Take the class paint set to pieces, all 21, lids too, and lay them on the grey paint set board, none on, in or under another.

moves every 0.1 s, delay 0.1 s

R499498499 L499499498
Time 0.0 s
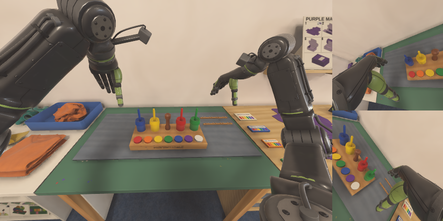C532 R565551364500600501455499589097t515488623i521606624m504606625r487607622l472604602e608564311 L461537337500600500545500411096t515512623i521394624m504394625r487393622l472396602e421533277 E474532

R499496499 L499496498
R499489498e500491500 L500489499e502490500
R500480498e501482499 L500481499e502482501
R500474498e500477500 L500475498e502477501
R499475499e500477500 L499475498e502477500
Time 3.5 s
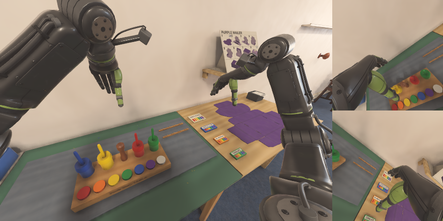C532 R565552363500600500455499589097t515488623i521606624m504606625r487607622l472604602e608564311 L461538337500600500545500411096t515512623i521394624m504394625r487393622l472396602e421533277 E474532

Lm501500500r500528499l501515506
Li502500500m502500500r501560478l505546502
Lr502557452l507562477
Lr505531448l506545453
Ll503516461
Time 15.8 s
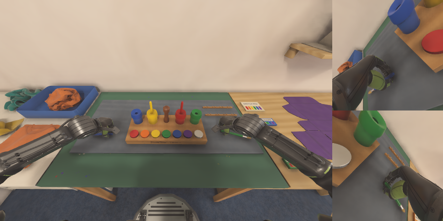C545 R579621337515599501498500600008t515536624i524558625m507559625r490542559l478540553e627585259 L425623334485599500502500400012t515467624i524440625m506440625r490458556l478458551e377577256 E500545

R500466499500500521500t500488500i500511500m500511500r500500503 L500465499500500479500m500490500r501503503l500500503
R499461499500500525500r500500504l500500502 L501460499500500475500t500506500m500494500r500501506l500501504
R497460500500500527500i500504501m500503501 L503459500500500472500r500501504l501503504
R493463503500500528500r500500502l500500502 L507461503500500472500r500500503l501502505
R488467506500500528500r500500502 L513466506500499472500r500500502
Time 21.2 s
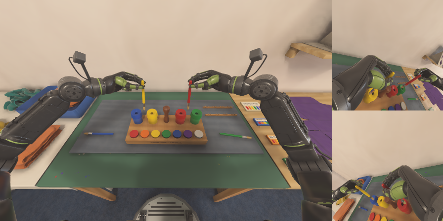C545 R531558347408540499498500600008t514535624i524557625m507558626r490542557l478542551e616588278 L473560348592539502502500400007t515465624i523442625m506442625r490457556l478458551e382575271 E500545

R528503484500500482500 L471504486500501519500
R528505484500499481500 L472504487500501519500
R528505485500499481500 L473505486500500519500
R526506485500499481500 L474506486500500519500
R523508485500499481500 L475509486500501519500
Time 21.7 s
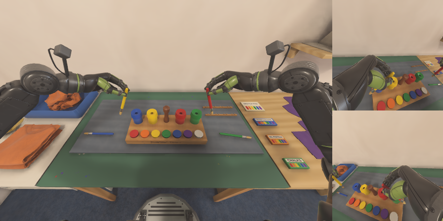C545 R546561341425566499499500600008t514535624i524557625m507558626r490542557l478542551e624578273 L459563342575566502502500400007t515465624i523442625m506442625r490457556l478458551e377567265 E500545

R521512486500500481500 L478513487500501519500
R518516488500500481500 L482516488500500518500
R515520488500500481500 L485520488500500518500
R511525488500500481500 L488524488500501519500
R508528489500500482500 L492527488500501519500
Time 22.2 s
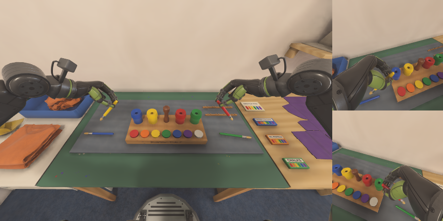C545 R558573334456590500499500600008t514535624i524557625m507558626r490542557l478542551e629571267 L447575335545589501502500400007t515465624i523442625m506442625r490457556l478458551e374562260 E500545

R505531490500499482500 L495530489500500519500
R504534491500499481500 L496532490500500519500
R503535491500500481500 L497534490500500518500
R502535491500500481500 L497534490500500518500
R502535490500500481500 L497534490500501519500e506509511
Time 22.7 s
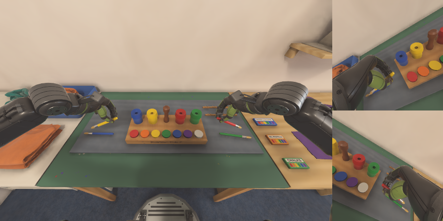C545 R561590330486599500498500600008t514535624i524557625m507558626r490542557l478542551e629572267 L443592330515599500502500400007t515465624i523442625m506442625r490457556l478458551e375564262 E500545

R502536490500500482500 L497535490500501519500e507510512
R503539491500500482500 L497538490501500518500
R503542491500500483500 L497542490501500517500t500491497i500504499
R502542493500500488500 L498542493500500511500
R501539496500500494500 L500538496500500505500
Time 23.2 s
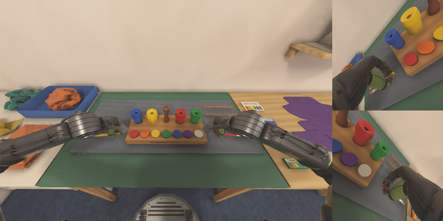C545 R564612325518598500498500600008t514535624i524557625m507558626r490542557l478542551e625580270 L440613325483598500501500400007t515465624i524442626m506442625r490457556l478458551e379572267 E500545

R500530498 L500529498500500502500
R500520499 L500519499
R500509499t503509497i499494498r500501499 L500509499
hold
L500501499
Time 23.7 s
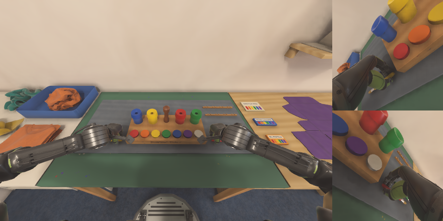C545 R564624325521598500498500600008t515535624i524557625m507557625r490543556l478542551e624586267 L440625325480598500502500400007t515465624i524443625m506442625r490457556l478458551e381578267 E500545

hold
Rt501507498i499496498 Lt500493498i499503499m500503498
Rt500502500i500499500m500499500 L500500499t500498500i500501500m500501500
R500496501t500499500i500501500m500501500 L500498500t500501500i500499500m500499500
R500487503500502501500t500497500i500503500m500504500 L500489503t500503500i500496500m500497500
R500475505500505502500t500495500i500505500m500505500 L500476507t500504500i500494500m500495500
